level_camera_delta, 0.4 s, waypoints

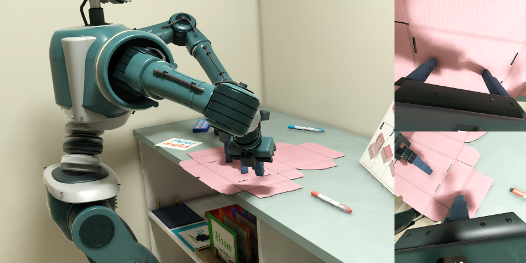R 127 480 1386, 23 82 53, 91 2 -42, 0. L 78 524 1592, 1 100 0, 32 0 -95, 110. Base. Camera 1338, -2 25 97, 100 8 0

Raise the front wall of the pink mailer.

R458511478521497490501 L498506500499500501501 B500500500
